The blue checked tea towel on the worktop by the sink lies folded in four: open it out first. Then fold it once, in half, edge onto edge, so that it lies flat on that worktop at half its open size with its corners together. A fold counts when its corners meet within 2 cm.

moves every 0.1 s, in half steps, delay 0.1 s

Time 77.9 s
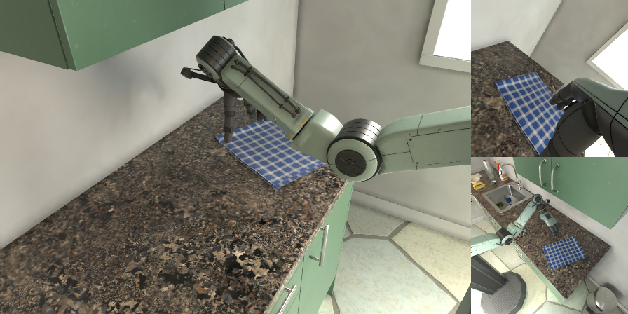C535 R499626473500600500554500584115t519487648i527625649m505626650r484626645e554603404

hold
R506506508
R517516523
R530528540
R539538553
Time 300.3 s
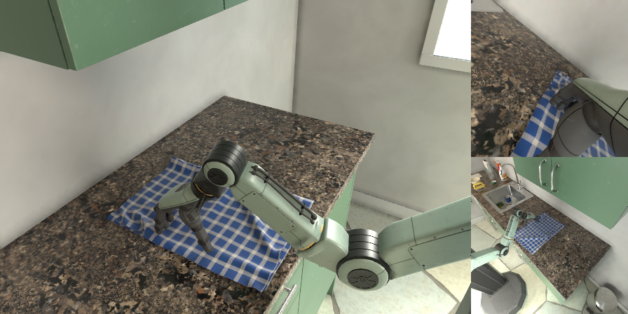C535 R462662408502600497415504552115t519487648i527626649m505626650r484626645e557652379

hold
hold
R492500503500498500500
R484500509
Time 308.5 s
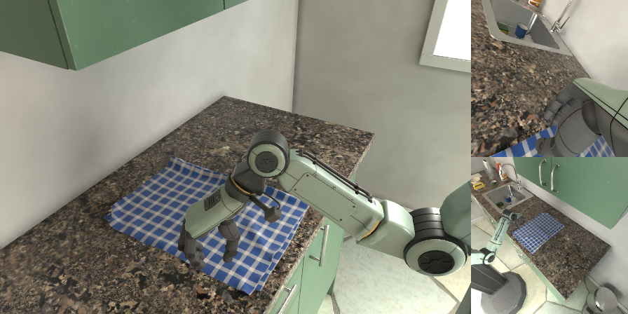C535 R482652383504600500401504488036t520528649i527583650m505584650r484585645e583632372

R502498499
Re504492499
hold
hold
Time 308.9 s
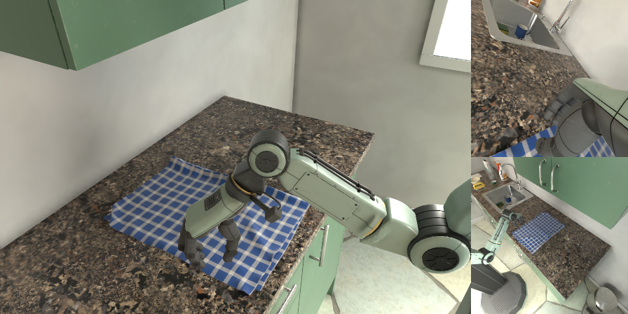C535 R482652383504600500401504488036t520528649i527583650m505584650r484585645e585630371

R500500500
hold
hold
R503500498500492500500t500502500i500499500m500499500
R509502496500482500500t500505500i500495500m500496500r500496500
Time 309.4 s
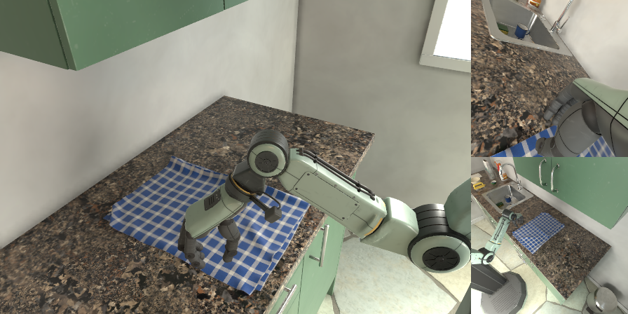C535 R482652383504600500401504488036t520528649i527583650m505584650r484585645e585629371

R515504494502474499500t500506500m500495500r500495500
R519506491503468498500t500502500i500499500m500499500r500495500
R520506490503466498500t500507498i500496499m500498499r500497500
R517504490502466499500t500501500i500499500m500499500r500499500
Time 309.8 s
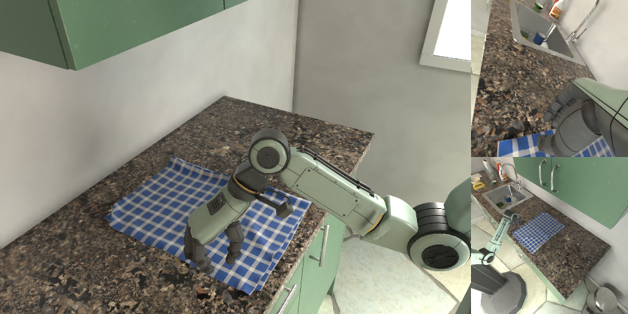C535 R485653381504600503406505467028t520533649i527580650m505580650r484580645e585629372

R517504490502464499500t500504499i500497500r500499500
R520506490502464499500t500507498i500496499m500498499
R520506490502464496500t500499500i501500500m500499500
R519506491502464496500i500501500
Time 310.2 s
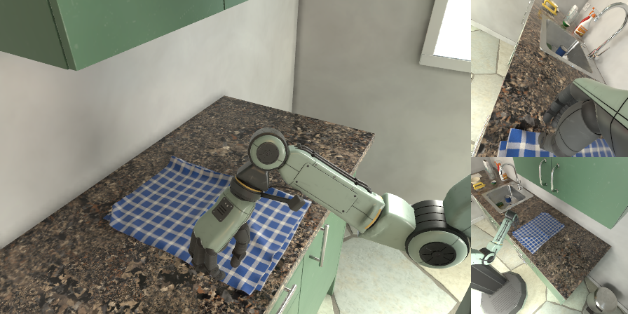C535 R489655379504600506418506443018t520540647i527575649m505578649r484578645e585629373

R516506491502466499500
R516508491502466499500
R515508494503466498500
R514512495502470496500
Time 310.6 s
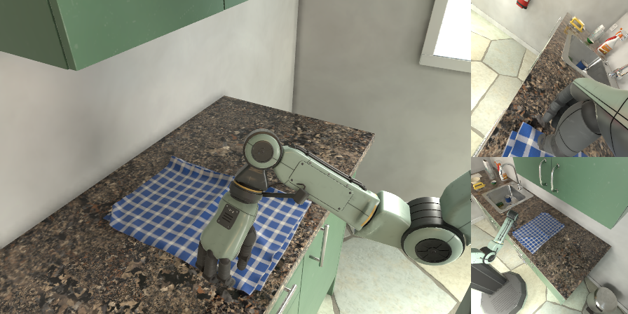C535 R493656377503600509437509423023t520535648i527577650m505578650r484578645e583628374

R512524493500482497500
R508530494
R505528496
R502520499
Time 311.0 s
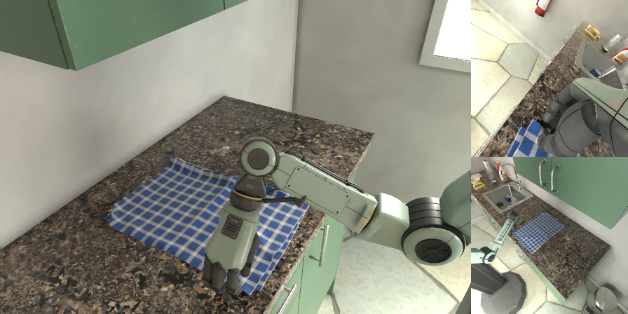C535 R495662376503599510446510416023t520535648i527577650m505578650r484578645e583628374

R502512499
R501506502
R502502503
R505502504
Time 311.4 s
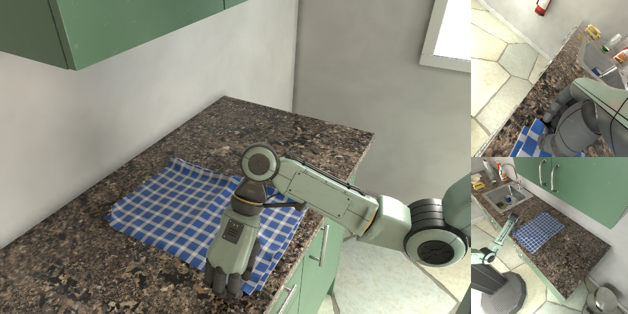C535 R495664376503599510446510416023t520535648i527577650m505578650r484578645e584629374

R511502505i500501500
R515502507
R516502508
R516502508
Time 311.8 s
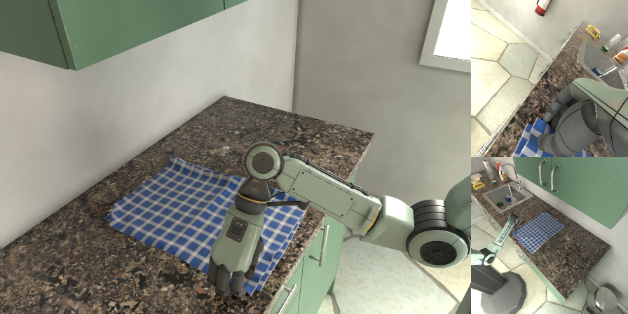C535 R497664377503599510446510416024t520535648i527578650m505578650r484578645e585629374

R516502508
R516502508i501499501
R513502508
R512502506
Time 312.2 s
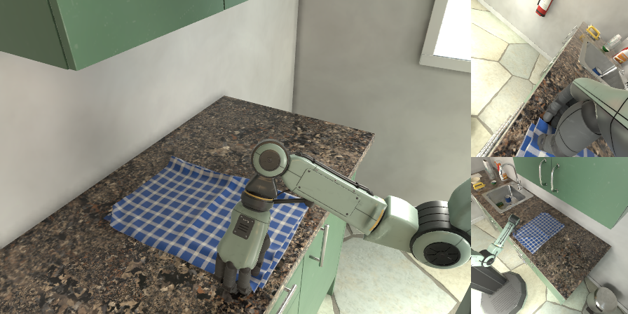C535 R500664379502599510446509416024t520535648i527578650m505578650r484578645e588631374

hold
R507504502
hold
R504504502
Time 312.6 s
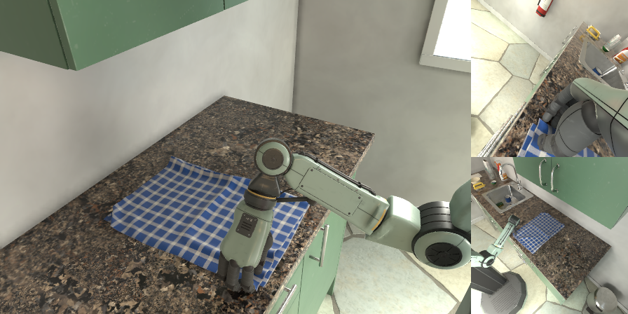C535 R502664380502600510446509416024t520535648i528578651m505578650r484578645e589631374

Ri500499499
hold
R503502500502500499500t500498500i500501499m500502500r500502500
R502500499506504495500t500497500i500503500
R505498496511510492500r500502500
R506498495505512494500t500496500i499506500m500503500r500503500
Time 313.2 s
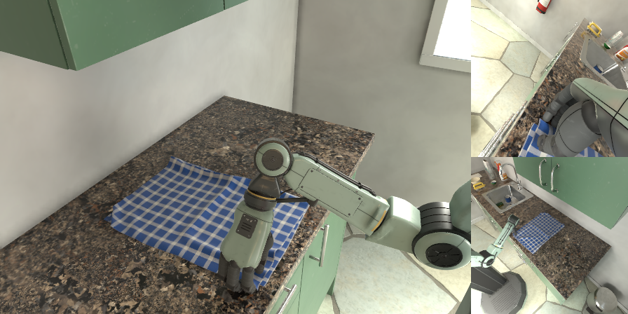C535 R502664380505599513444513418027t519533648i528578649m505580650r484580645e589631374

R508498497499510498500t500498500
R508498501496510501500t500496500i499508500m500505500r500505500
R507500502497512502500t500498500i500503500m500502500r500502500
R507502500498512501500t500495500i500503500m500505500r500505500
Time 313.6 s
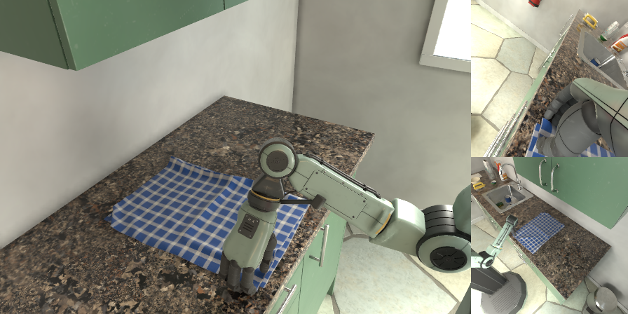C535 R504663379508599511438514423036t519530648i527586649m505584650r484584645e590632373

R509500499496510501500t500497500i501500500m500502500r500502500
R510500500492510503500t500494500i501504500m500505500r500505500
R510502503490510507500
R508504501490506510500r500503500
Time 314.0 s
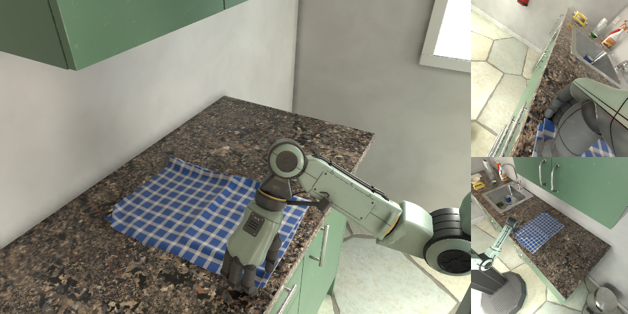C535 R506664379506600507431509428044t519525648i527588649m505588650r484588645e594634373

R504504502491502509500
R502504503493500508500
R501504502492500506500
R501502502495500504500
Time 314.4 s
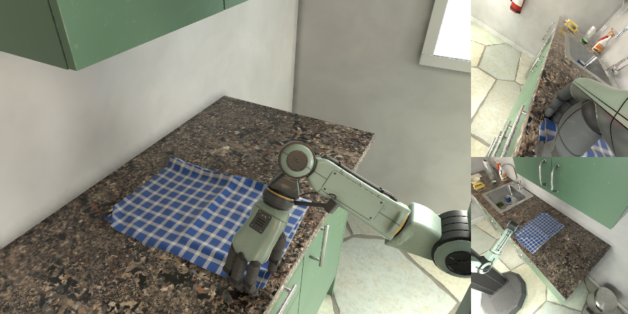C535 R506664379500600500430500429048t519522648i528590649m505589650r484590645e599635373

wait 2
Rt501500501
hold
R500504500497500502500
R502504499495500504500t500502500m500499500r500499500
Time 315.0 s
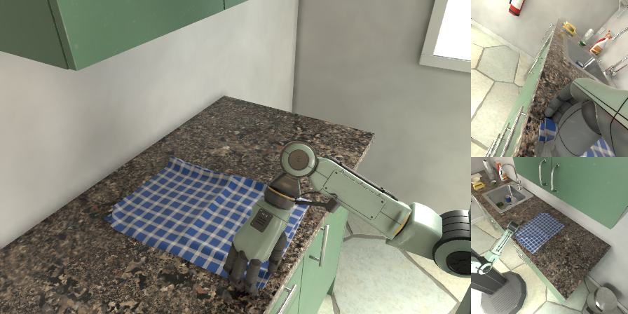C535 R506664379499600499430498429048t519523649i528590649m505589650r484590645e599636373

R502506499r500497500
R499506498t501508499i499497500m500498500r500495500
R498506497t502516497i499493499m501496499
R496506495498500501500t502524494i499488498m501494498r500497500
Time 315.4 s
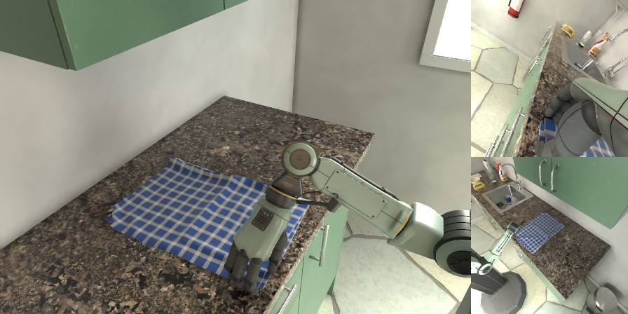C535 R507664379497600497430496429046t519524649i527590649m505588650r484587645e600636373

Rt502524494i500487498m500492498r500497500
R499502496t501515496m500493499r500496500
Rt500505500m500495500r500495500
R500500497t499497503i500499501m500497501r500494500
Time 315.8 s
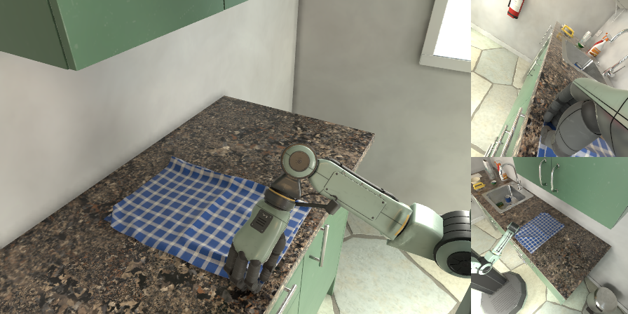C535 R506665379497600497430495429009t521550643i527575647m505580648r484583645e600636373

Rt499493503i500502501r500495500
Rt499492503i500502501r500495500
Ri500501501m500498501r500496500
R500500500t499494502i500501501m500499501
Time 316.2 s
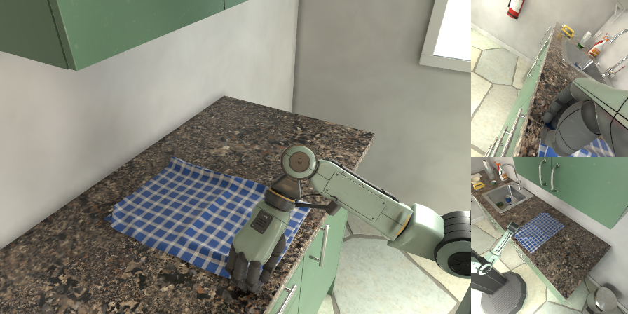C535 R506665378497600497430495429013t520545646i527576648m505578649r484577645e600636373

Ri500501501
Rr500498500
Rt500496501
R500500500t500496501
R501498502t500495501
R503494500i500501500
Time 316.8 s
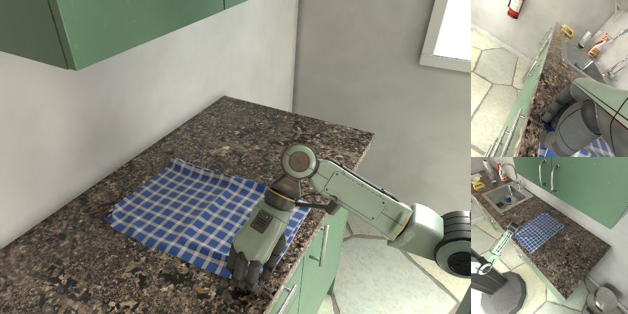C535 R506664378497600497430495429017t520541647i527577650m505576650r484572645e600636373

R502488499
R499474498t500496501i500503500m500503500r500504500
R496460501500502500500t500489501i500509500m500510500r500512501
R488462504502512499500t500484501i500513500m500515500r500518500
